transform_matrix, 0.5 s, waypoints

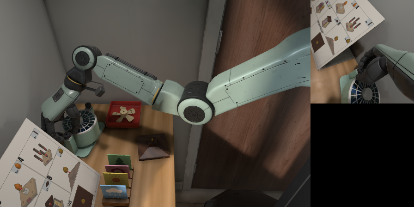R 777 -85 864, 1 1 -100, 81 58 1, 27, tips 19 33 149, 30 79 150, 8 80 150, -13 48 79. Base. Camera 466 412 1426, 3 -76 -65, -100 -4 0
matrix: -0.579 0.815 0.009 0.777 0.815 0.579 0.007 -0.085 0.000 0.011 -1.000 0.864; gripper: 0.027; thumb: 0.019 0.033 0.149; index: 0.030 0.079 0.150; middle: 0.008 0.080 0.150; ring: -0.013 0.048 0.079
base: 0.000 0.000 0.000

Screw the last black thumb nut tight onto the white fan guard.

matrix: -0.800 0.600 0.001 0.777 0.600 0.800 0.000 -0.085 -0.001 0.000 -1.000 0.865; gripper: 0.028; middle: 0.008 0.079 0.150
